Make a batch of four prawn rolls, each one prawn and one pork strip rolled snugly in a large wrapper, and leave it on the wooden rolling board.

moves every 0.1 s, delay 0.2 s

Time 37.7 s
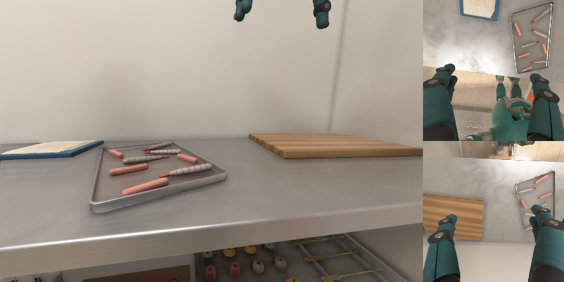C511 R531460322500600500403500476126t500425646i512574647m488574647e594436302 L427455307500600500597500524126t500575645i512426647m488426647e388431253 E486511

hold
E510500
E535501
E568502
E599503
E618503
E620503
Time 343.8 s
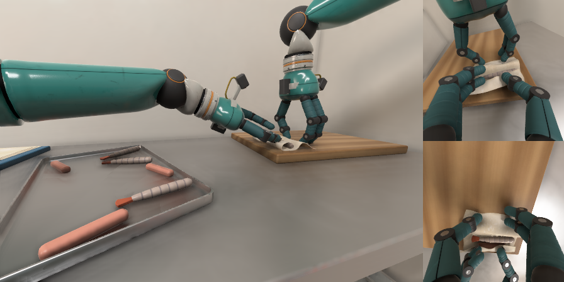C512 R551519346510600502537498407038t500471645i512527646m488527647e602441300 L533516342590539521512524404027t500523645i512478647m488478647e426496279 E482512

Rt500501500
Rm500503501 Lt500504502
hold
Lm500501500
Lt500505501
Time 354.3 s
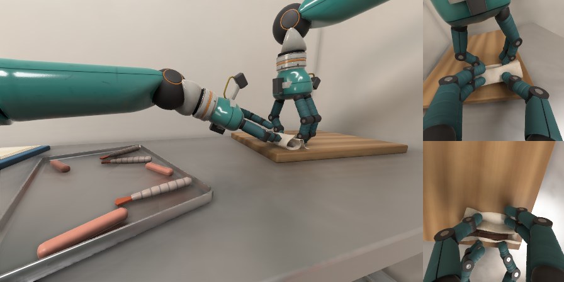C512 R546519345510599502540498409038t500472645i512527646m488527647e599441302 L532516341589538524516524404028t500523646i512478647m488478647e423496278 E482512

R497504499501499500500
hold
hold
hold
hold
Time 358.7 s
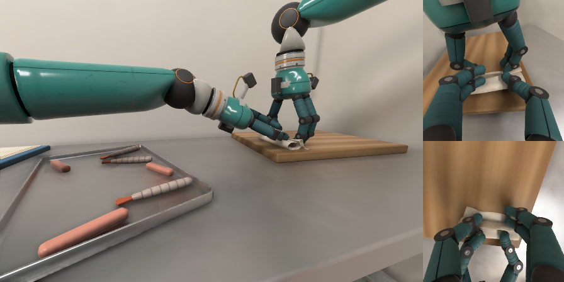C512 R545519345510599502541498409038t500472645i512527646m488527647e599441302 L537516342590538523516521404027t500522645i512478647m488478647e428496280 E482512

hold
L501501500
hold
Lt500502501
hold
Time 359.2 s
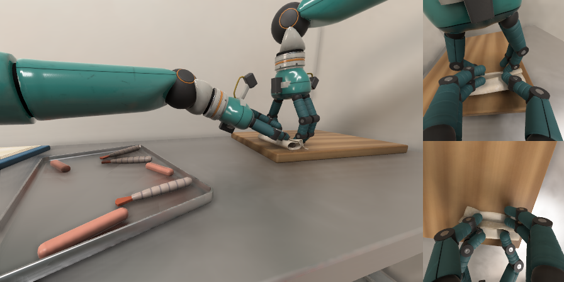C512 R545519345510599502541498409038t500472645i512527646m488527647e599441302 L538516342590538523516521403027t500523645i512478647m488478647e429496280 E482512

hold
hold
hold
hold
Rm500503500
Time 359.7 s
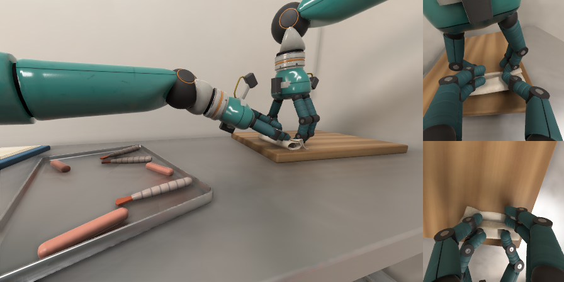C512 R545519345510599502541498409038t500472645i512527646m488527647e599441302 L538516342590538523516521403028t500523645i512478647m488478647e429496280 E482512

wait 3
R500503500m500503501
R499503499 L500500501499500500500t500501501
R498503499
hold
R498503499m500503502
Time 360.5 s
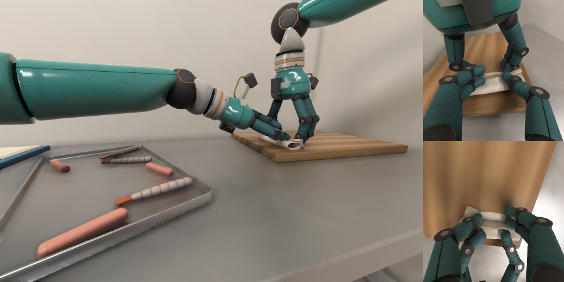C512 R545519345510599503541498409038t500472645i512527646m488527646e599441302 L538516342590538523516520403028t500524646i512478647m488478647e429496280 E482512

hold
R498502499499500500500m500502502 L500499500
R498501499498500500500
R498501499498501500500 L500499500
R498501499498501500500 L500499500501500500500t500500499
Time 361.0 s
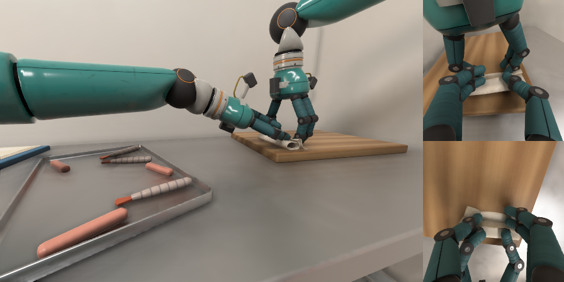C512 R544519344510599501541497409039t500472645i512527646m488528647e598441303 L537515342590538522516520403028t500524646i512478647m488478647e429495280 E482512

Rm500501500 Lt500499499
hold
Rm500499499
Rm500498499
hold
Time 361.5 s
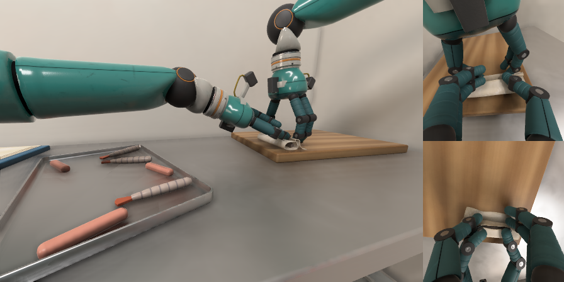C512 R544518344510599499540495409039t500472645i512527646m488529648e597441303 L538515342590538523516521403028t500523645i512478647m488478647e428495280 E482512

hold
Rt500501500
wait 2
R501501499 L498498499501500500500
R501501499501500500500 L496496498
R501502500502500500500 L494495498502500501500
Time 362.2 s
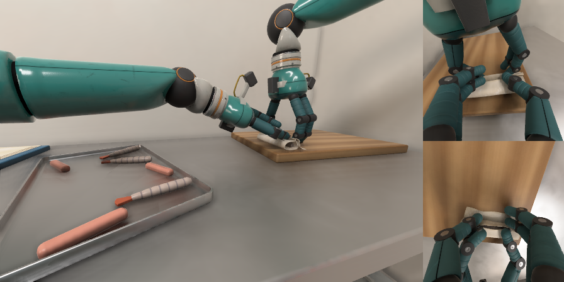C512 R544519344510600499540495409038t500472645i512527646m488528647e597441303 L537515342590538523516521403028t500523645i512478647m488478647e428495280 E482512

R501502500t500501501 L494494498502500501500
R501502500501500500500 L493494499501500502500
Re499497500 L493495500501500503500
L493496499
Rm500499500 L492498498500500502500
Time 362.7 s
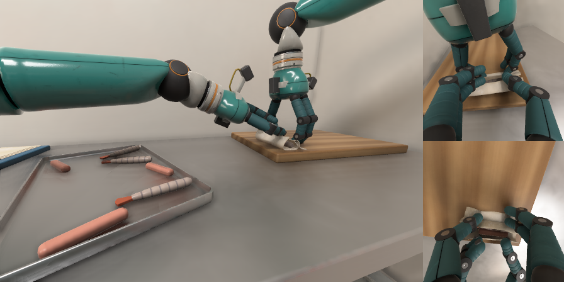C512 R544519344510600502541498409038t500472646i512527646m488527647e598441303 L534512341589539524516524404028t500523645i512478647m488478647e425493280 E482512

L490500498499500502500
Rt500499499 L491499499e491495500
L491500499
L491501498500500501500
L491502498
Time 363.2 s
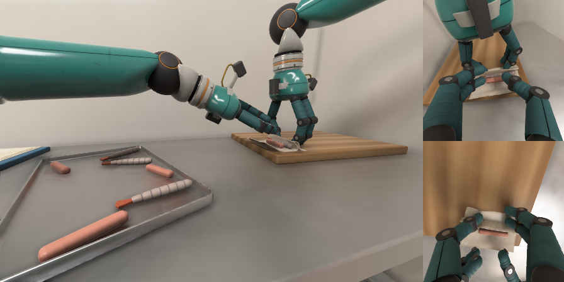C512 R544519344510600502541498409038t500472646i512527646m488527646e598441302 L529512340587542524515524404028t500523645i512478647m488478647e419490279 E482512

L492505498
L494505499
L496503500
Rm500499501
L500501500
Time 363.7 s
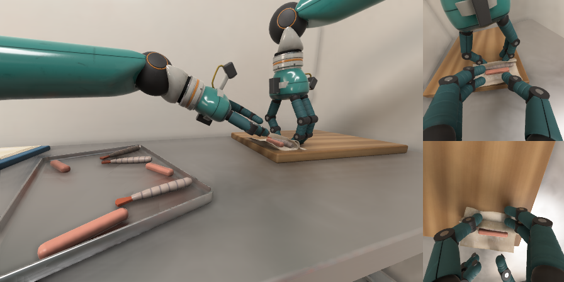C512 R544519344510600502541498409038t500472645i512527646m488527646e598440303 L525513339587543524515525404028t500523645i512478647m488478647e416490278 E482512

hold
hold
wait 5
R501502501m500500501 L499501500
R502503501 L497502499500501499500
R503503501 L495503499
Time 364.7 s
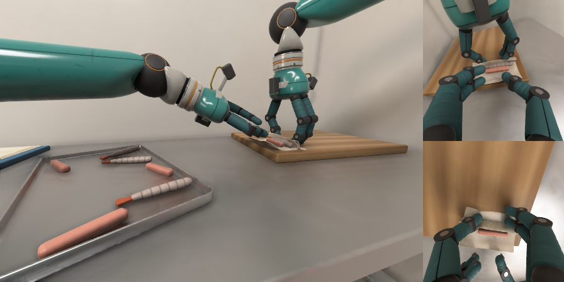C512 R544519344510600502540498409038t500472645i512527646m488527647e598440303 L525513339587543524515525404028t500523645i512478647m488478647e416491278 E482512

R503503502 L494504500
R503503502 L495505500500501500500
R503504502m500501500 L496506500500501499500
L497507500
L499507500500500499500
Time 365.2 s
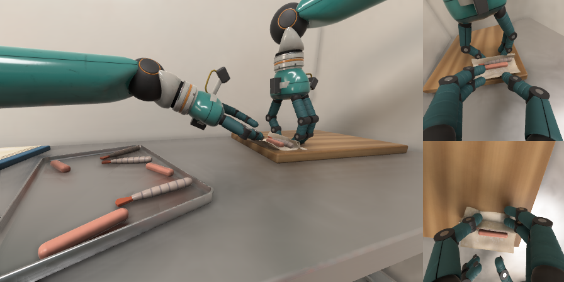C512 R545519344510600502540498409038t500472645i512527646m488526647e599441302 L522515339588542523513524404028t500523645i512478647m488478647e414493276 E482512

R502503501m500501501 L500508501
Rt500500501m500501501 L501508501500500499500
L502508501
Rm500502501 L502508501501500499500
L504505502501500498500
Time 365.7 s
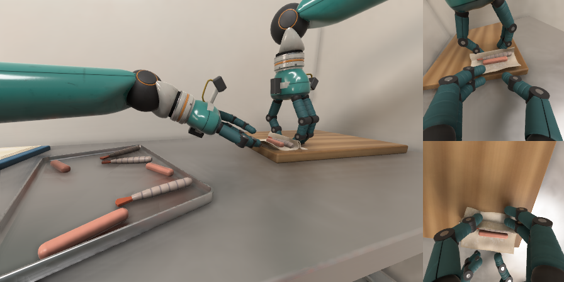C512 R545519344509600502541498409037t500472645i512527646m488527646e599441302 L522519338589540523514524404028t500523645i512478647m488478647e415498275 E482512

L506502502
Rt500499500 L506499501
L505497501
Rm500501501 L505495501
L507494501
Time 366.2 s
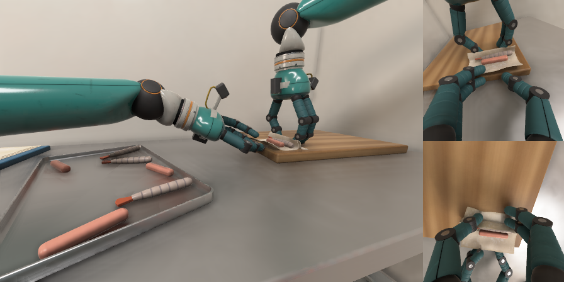C512 R545519344509600502541498409037t500473646i512527646m488527646e599441302 L523520339590538523514525404027t500523645i512478647m488478647e417500275 E482512

L508494502t500501501
L509494502
Rt500499500 L507496502
L506497501
Rm500502501 L507497501
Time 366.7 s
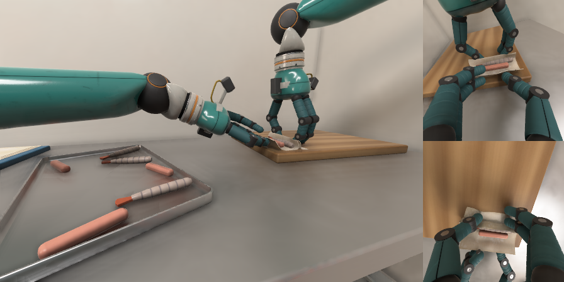C512 R545519344509600502541498409037t500472645i512527646m488527646e599441302 L527517339590538523514525404028t500524646i512478647m488478647e419498277 E482512

L507497502t500499500
Rt500499501m500502502 L507498502
L507499502
L507500502
Rm500503501 L506501502e505497502
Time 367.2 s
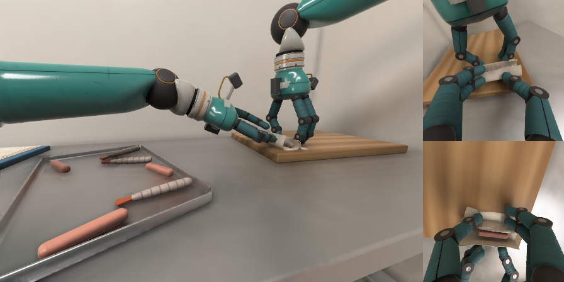C512 R545519344510600502541498409037t500472646i512527646m488527647e599441302 L530516340590538523514525404027t500523646i512478647m488478647e422497278 E482512

R500503500500499499500m500503501 L505501501
R499503500499499499500t500499500 L505501500
R498502500498498500500
R497500499497498500500 Lt500501500
R496498499497498499500 L501500501
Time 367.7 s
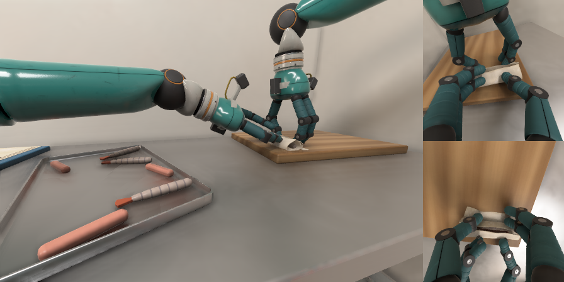C512 R545519344510599501541497409038t500472646i512527646m488527647e598441303 L533516340590538523514525404027t500522646i512478647m488478647e424496279 E482512

R496497499497498499500
R496496498t500499500m500501500
R496496499498500500500m500501499
R495496499498500500500
R495496500m500500499
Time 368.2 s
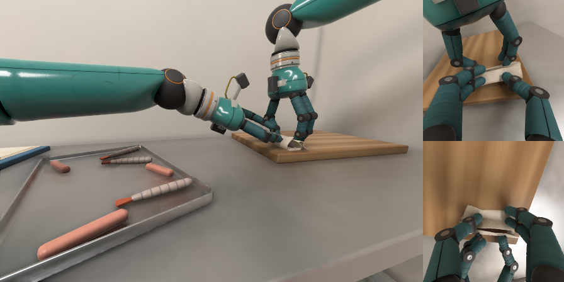C512 R544517344512599497544492411039t500471646i512527646m488528648e596440304 L533516340590538523514525404028t500523645i512478647m488478647e424496278 E482512

R496497500499500500500m500499499
hold
R499500500t500501500m500498500
hold
Rm500498500 Lm500499500
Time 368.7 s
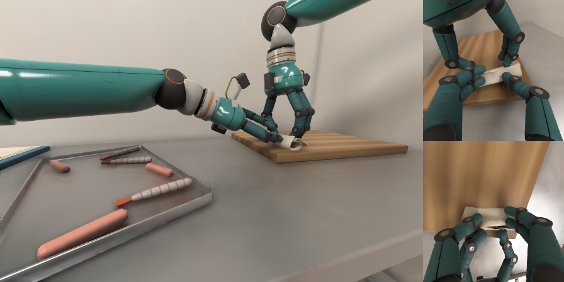C512 R542516343512599495544490411039t500471646i512527646m488528646e595440305 L533516340590538523514525404028t500523645i512478647m488478647e424496279 E482512

Rm500498500
Rt500500499
Rm500498500
Rm500497500
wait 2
R501499501t500500501
R502498502501500500500
R505499502502500501500
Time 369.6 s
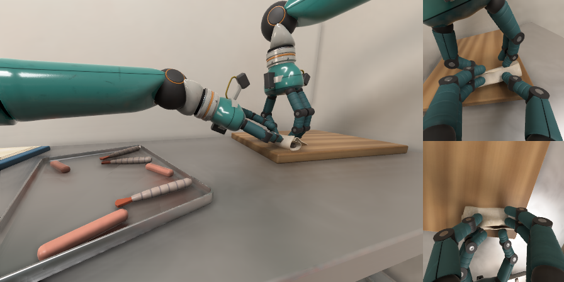C512 R542516343512599494544490411038t500472645i512527646m488527647e595440305 L533516340590538523514525404028t500523645i512478647m488478646e424496279 E482512

R507501502502501501500m500501500
R508502502502501501500
R509501502503501500500e507498494
R509501501
R509501501502500500500
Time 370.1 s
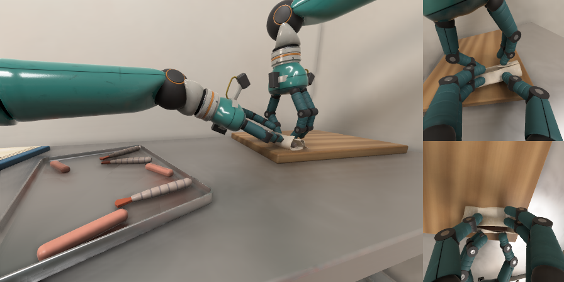C512 R545516345510599498543494410038t500472646i512527646m488526647e598440302 L533516340590538523514525404028t500523646i512478647m488478647e424496279 E482512

R510502502
R509502503501500501500
R507501502
R504501501
hold
